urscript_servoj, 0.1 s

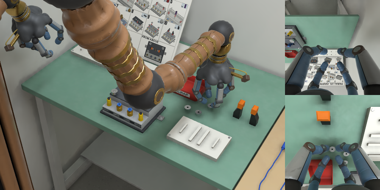R joints -2 22 -3 68 1 -90 -139, 702 -199 48, 0 0 -100, -80 60 0, 33, tips 0 -26 179, 26 0 179, 0 26 179, -27 0 179. L joints 9 -37 3 144 3 -79 -48, 381 303 221, 46 7 -88, -72 61 -33, 50, tips 0 35 179, 35 0 179, 0 -35 179, -34 0 179. Torso joints 645. Base. Camera -348 -800 1102, 56 50 -66, 67 -74 0
servoj([-0.0366, 0.3900, -0.0490, 1.1792, 0.0164, -1.5693, -2.4220]) # right
rq_move(212) # right
set_thumb([0.000, -0.026, 0.179]) # right
set_index([0.026, 0.000, 0.179]) # right
set_middle([0.000, 0.026, 0.179]) # right
set_ring([-0.027, 0.000, 0.179]) # right
servoj([0.1613, -0.6413, 0.0518, 2.5102, 0.0578, -1.3826, -0.8368]) # left
rq_move(190) # left
set_thumb([0.000, 0.035, 0.179]) # left
set_index([0.035, 0.000, 0.179]) # left
set_middle([0.000, -0.035, 0.179]) # left
set_ring([-0.034, 0.000, 0.179]) # left
set_torso([0.645])
set_base([0.000, 0.000, 0.0000])

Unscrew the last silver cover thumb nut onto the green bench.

servoj([-0.0400, 0.3902, -0.0439, 1.1899, 0.0145, -1.5814, -2.3927]) # right
set_thumb([0.000, -0.027, 0.178]) # right
set_middle([0.000, 0.026, 0.178]) # right
rq_move(191) # left
set_thumb([0.000, 0.034, 0.178]) # left
set_index([0.035, 0.000, 0.178]) # left
set_middle([0.000, -0.034, 0.178]) # left
set_ring([-0.034, 0.000, 0.178]) # left
set_base([0.000, 0.000, -0.0001])
